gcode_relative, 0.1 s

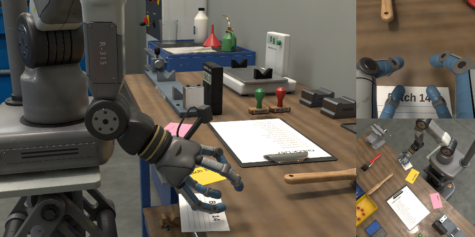R 295 -252 45, 80 -14 -59, -53 -63 -57, 45, tips 0 -29 123, 33 0 123, 0 30 123, -30 0 123. Camera 84 -834 357, 21 93 -29, 97 -22 -1

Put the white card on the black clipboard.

G91 G1 X-19.8 Y-5.3 Z1.2 A-0.7 B-3.5 C1.1 S40.1
M100 (thumb) 0.0 3.0 0.0
M100 (index) -3.0 0.0 0.0
M100 (middle) 0.0 -3.4 0.0
M100 (ring) 3.8 0.0 0.1
